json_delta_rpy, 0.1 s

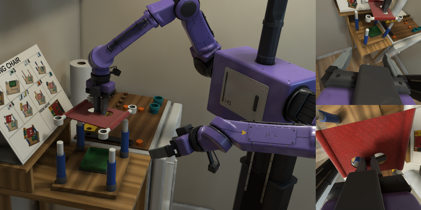R 491 -339 1081, -1 0 -100, 53 -85 0, 17. L 474 45 1139, 20 -79 -57, -97 -24 0, 94. Base. Camera 1059 785 1735, -53 -72 -44, -82 56 7

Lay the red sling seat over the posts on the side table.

{"right": {"position": {"x": 4.6, "y": 4.7, "z": -0.4}, "rotation": {"roll": -0.1, "pitch": 0.1, "yaw": 2.9}, "grip": 0.00}}
